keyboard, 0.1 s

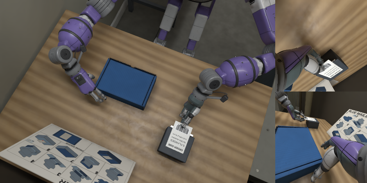R -185 917 298, 27 96 8, 44 -5 -90, 96, tips 15 -12 123, 24 105 125, 6 107 125, -10 40 66. L 186 915 129, -55 11 -83, -6 -99 -10, 0, tips 15 -40 124, 23 -51 125, 5 -52 124, -10 -42 57. Base. Camera 1792, -1 96 29, 100 1 0

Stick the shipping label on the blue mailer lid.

R> x1 L> r1 w1
